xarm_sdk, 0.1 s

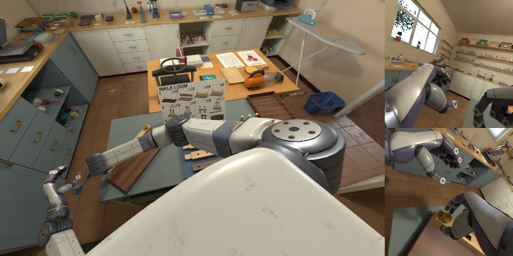R 524 189 954, 0 0 -100, 88 48 0, 38, tips 15 20 125, 24 74 125, 6 73 125, -10 41 66, -22 39 59. L 581 290 1007, 68 -67 -31, -70 -46 -55, 46, tips 15 -16 124, 20 -77 125, 4 -77 125, -13 -78 121, -28 -80 109. Base. Camera 107 -44 1611, 45 -34 -83, -61 -79 0
right.set_servo_cartesian([523.7, 189.2, 953.8, 179.8, 0.1, 118.6])
right.set_gripper_position(335)
right.move_thumb(15.3, 20.5, 124.5)
right.move_index(23.7, 73.5, 125.2)
right.move_middle(6.1, 73.0, 125.1)
right.move_ring(-9.8, 40.5, 66.1)
right.move_little(-21.6, 39.1, 59.4)
left.set_servo_cartesian([580.7, 289.7, 1006.7, -119.5, -51.0, -110.9])
left.set_gripper_position(408)
left.move_thumb(15.0, -16.2, 124.3)
left.move_index(20.5, -77.1, 125.5)
left.move_middle(3.8, -77.4, 125.0)
left.move_ring(-12.7, -77.7, 121.2)
left.move_little(-27.5, -80.2, 108.8)
base.move(0.0, 0.0, 0.0)

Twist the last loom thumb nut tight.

right.set_servo_cartesian([522.9, 188.5, 953.8, 180.0, -0.4, 127.6])
right.set_gripper_position(336)
right.move_thumb(14.3, 20.4, 124.2)
right.move_index(23.7, 72.9, 125.2)
right.move_middle(6.1, 74.0, 125.3)
right.move_ring(-9.8, 39.5, 66.2)
right.move_little(-21.3, 38.4, 58.7)
left.set_servo_cartesian([580.7, 290.1, 1006.5, -119.5, -51.0, -110.9])
left.set_gripper_position(410)
left.move_thumb(14.9, -16.3, 124.3)
left.move_middle(3.8, -77.7, 125.2)
left.move_ring(-12.8, -77.4, 121.2)
left.move_little(-27.8, -79.9, 109.6)
base.move(0.1, 0.1, 0.0)
